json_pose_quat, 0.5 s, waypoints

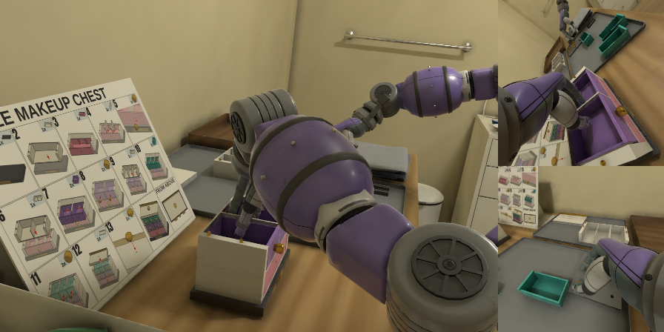R 521 -418 60, -4 54 -84, 100 0 -4, 15, tips 15 25 125, 15 68 125, 6 43 74, -10 40 66. L 599 43 94, 25 1 -97, -4 100 0, 30, tips 15 -24 125, 21 -69 125, 4 -69 125, -13 -70 122. Base. Camera 419 728 426, 24 -92 -32, -95 -28 9
{"right": {"position": [0.521, -0.418, 0.060], "rotation": [0.214, -0.682, -0.675, -0.186], "gripper": 0.015, "thumb": [0.015, 0.025, 0.125], "index": [0.015, 0.068, 0.125], "middle": [0.006, 0.043, 0.074], "ring": [-0.010, 0.040, 0.066]}, "left": {"position": [0.599, 0.043, 0.094], "rotation": [0.128, -0.020, 0.992, 0.004], "gripper": 0.030, "thumb": [0.015, -0.024, 0.125], "index": [0.021, -0.069, 0.125], "middle": [0.004, -0.069, 0.125], "ring": [-0.013, -0.070, 0.122]}, "base": [0.000, 0.000, 0.000]}

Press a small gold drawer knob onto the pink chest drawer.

{"right": {"position": [0.521, -0.419, 0.050], "rotation": [0.212, -0.685, -0.672, -0.186]}, "left": {"thumb": [0.015, -0.025, 0.124]}}
